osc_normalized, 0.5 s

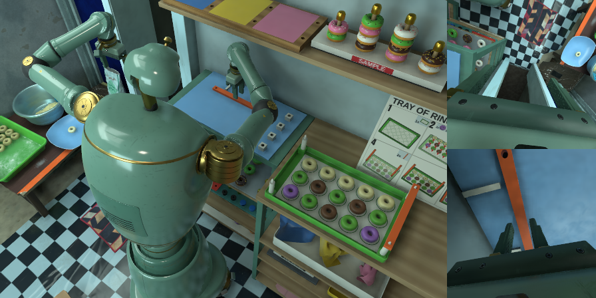R 607 -37 50, -1 0 -100, -99 16 1, 32. L 407 421 168, 0 0 -100, 1 100 0, 110. Base. Camera -446 -562 1105, 55 32 -77, 47 -88 -3

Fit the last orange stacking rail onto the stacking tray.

[-0.004, 0.009, -0.151, 0.000, 0.000, 0.000, 0.42, 0.000, 0.000, 0.000, 0.000, 0.000, 0.000, -1.00, 0.000, 0.000, 0.000]
